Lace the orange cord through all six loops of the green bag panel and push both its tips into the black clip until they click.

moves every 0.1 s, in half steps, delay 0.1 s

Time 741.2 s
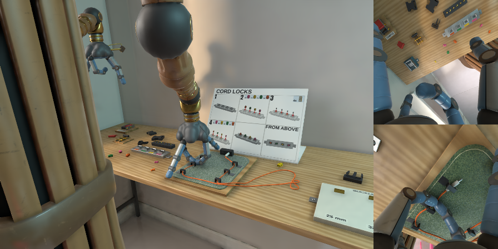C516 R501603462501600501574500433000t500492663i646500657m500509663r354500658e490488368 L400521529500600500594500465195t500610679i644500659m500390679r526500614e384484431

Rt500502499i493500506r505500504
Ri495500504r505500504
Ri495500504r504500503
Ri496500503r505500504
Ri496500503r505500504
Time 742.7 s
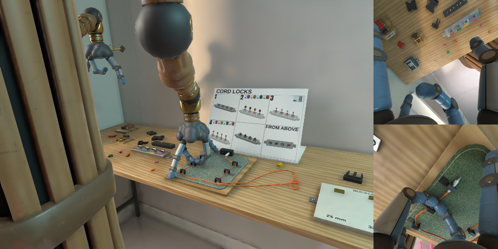C516 R501603462501600501574500433000t500492663i636500666m500508663r365500666e490488368 L400521529500600500594500465195t500610679i644500659m500390679r526500614e384484431

R500498500
hold
R501496503
R503496503
R503498503
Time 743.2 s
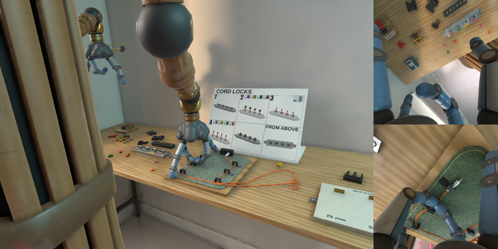C516 R501602463501600501574500433000t500492663i637500666m500508663r366500667e490488368 L400521529500600500594500465195t500610679i644500659m500390679r526500614e384484431

R503498503499502502500
R504498506
R504498506
R503498503
R505498504500502500500
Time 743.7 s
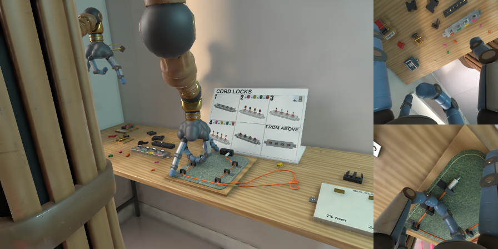C516 R501602464500600500573500432000t500492663i637500666m500508663r366500667e492488370 L400521529500600500594500465195t500610679i644500659m500390679r526500614e384484431

R505498504
R503498503502502501500
R503500503
R503500503500502500500
R503498503
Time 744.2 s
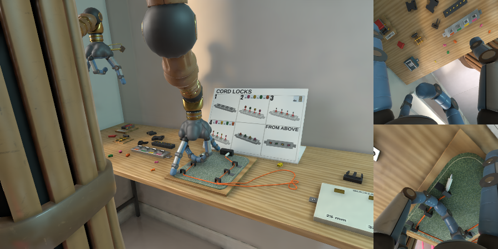C516 R503602466500600500572500431000t500492663i637500666m500508663r366500667e493487371 L400521529500600500594500465195t500610679i644500659m500390679r526500614e384484431

R505498504
R505498504
R504498506500502500500
R503500503
R503500503
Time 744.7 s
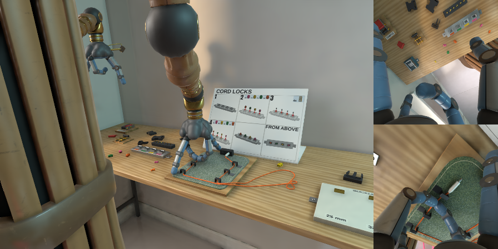C516 R504602468500600500571500430000t500492663i637500666m500508663r367500667e494487373 L400521529500600500594500465195t500610679i644500659m500390679r526500614e384484431

R503498503
R505498504500502500500
R505498504
R505498504
R503498503
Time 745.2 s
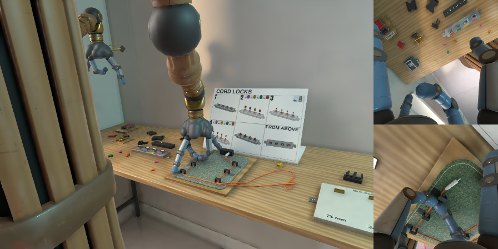C516 R504602469500600499571500429000t500492663i637500666m500508663r367500667e495487375 L400521529500600500594500465195t500610679i644500659m500390679r526500614e384484431

R501500503
R502500501
hold
hold
hold
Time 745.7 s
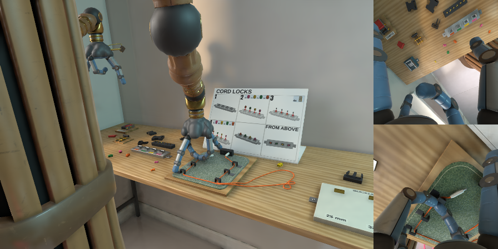C516 R505602470500600499571500429000t500492663i637500666m500508663r366500667e495487376 L400521529500600500594500465195t500610679i644500659m500390679r526500614e384484431

hold
Rt500501499m500498498
R499498497t500498499i505500496m500501499r497500498
Rt500492500m500508500r492500494
Rt500489501i505500496m500511501r488500491
Rt500491501i505500495m500510501
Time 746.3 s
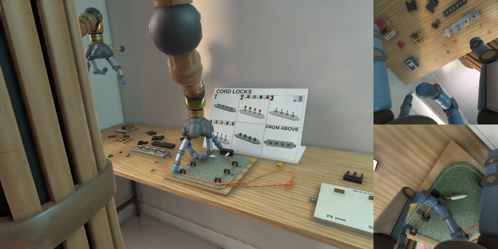C516 R505602470500600499571500429001t500490662i640500663m500510662r364500665e495487376 L400521529500600500594500465195t500610679i644500659m500390679r526500614e384484431

Ri505500495
hold
Ri503500497
hold
Ri503500497
